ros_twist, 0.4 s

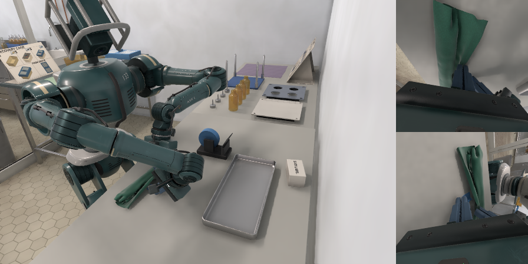R 416 -98 898, -71 -4 -70, -69 -9 72, 2. L 365 -46 909, 8 -36 -93, 99 12 4, 2. Base. Camera 933 -485 1440, -57 67 -48, 77 63 -5

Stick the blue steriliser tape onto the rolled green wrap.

right_twist: {linear: {x: 0.000, y: 0.000, z: 0.000}, angular: {x: 0.00, y: 0.00, z: 0.00}}
right_gripper: {position: 0.003}
left_twist: {linear: {x: 0.010, y: 0.003, z: -0.012}, angular: {x: 0.03, y: 0.03, z: 0.01}}
left_gripper: {position: 0.003}
cmd_vel: {linear: {x: 0.000, y: 0.000}, angular: {z: 0.000}}
